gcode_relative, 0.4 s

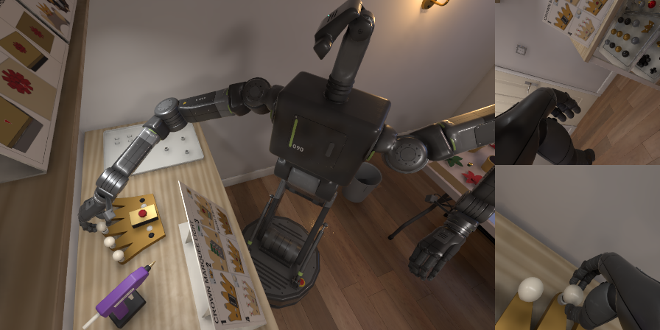R 531 -534 66, 0 0 -100, 78 -62 0, 27, tips 14 25 124, 24 67 125, 6 66 125, -10 43 56, -22 42 51. L 113 434 162, 36 27 -89, -77 63 -11, 60, tips 15 -9 124, 21 -84 125, 4 -84 125, -12 -85 122, -27 -84 111. Base. Camera 632 90 896, -58 -31 -75, -53 85 5

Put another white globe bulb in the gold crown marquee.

T1 G91 G1 X0.2 Y1.0 Z0.1 A0.0 B-0.2 C-42.3 S12.1
T2 G91 G1 X0.1 Y0.4 Z-0.2
